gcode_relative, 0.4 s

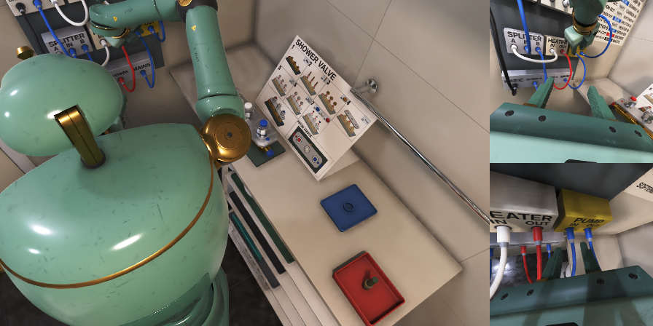R 664 -255 1080, 55 -44 -71, 2 -84 54, 34. L 439 -89 1068, 84 -53 -13, -54 -84 0, 64. Base. Camera -300 -30 1762, 44 -33 -84, -53 -85 6

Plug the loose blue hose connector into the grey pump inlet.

T1 G91 G1 X-37.0 Y0.9 Z2.5 A-0.1 B0.4 C0.2 S43.5
